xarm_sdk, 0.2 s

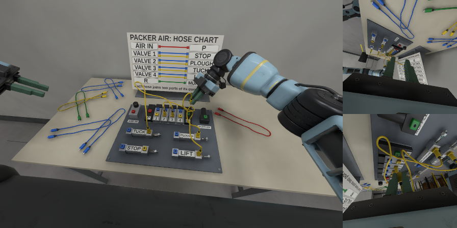R 589 -55 140, -31 52 -79, -87 -50 1, 12. L 469 516 253, 25 -70 -67, 94 34 0, 25. Base. Head 5 50. Camera 175 7 522, 64 6 -76, 9 -100 0
right.set_servo_cartesian([588.8, -54.7, 139.9, 179.6, 37.4, -60.4])
right.set_gripper_position(94)
left.set_servo_cartesian([469.1, 515.9, 252.8, 179.9, 48.0, 109.5])
left.set_gripper_position(195)
base.move(0.0, 0.0, 0.0)
head.move(5.4, 49.8)

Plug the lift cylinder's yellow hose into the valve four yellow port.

right.set_servo_cartesian([577.6, -29.5, 114.9, 179.5, 38.5, -60.5])
right.set_gripper_position(0)
left.set_servo_cartesian([469.0, 516.0, 252.3, 179.9, 48.0, 109.6])
